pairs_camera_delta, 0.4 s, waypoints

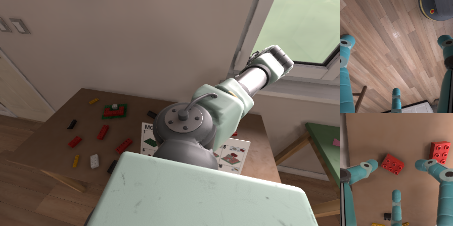R 353 9 863, -1 68 74, -48 64 -60, 72, tips 0 -44 147, 38 22 147, -38 22 146. L -157 703 -221, 0 68 73, 21 -72 66, 142, tips 0 82 147, 71 -41 147, -71 -41 147. Base. Head -78 47. Camera 1472, 0 -68 -73

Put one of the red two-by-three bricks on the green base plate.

R: position x=-7 y=+31 z=+41 rotation rx=-0.1 ry=+2.2 rz=+2.2 grip=-1 thumb thumb_x=+0 thumb_y=+0 thumb_z=+0 index index_x=+0 index_y=+0 index_z=+0 middle middle_x=+0 middle_y=+0 middle_z=+0 | L: position x=+0 y=+0 z=+0 | base forward=+0 left=+0 turn_left=+0.0
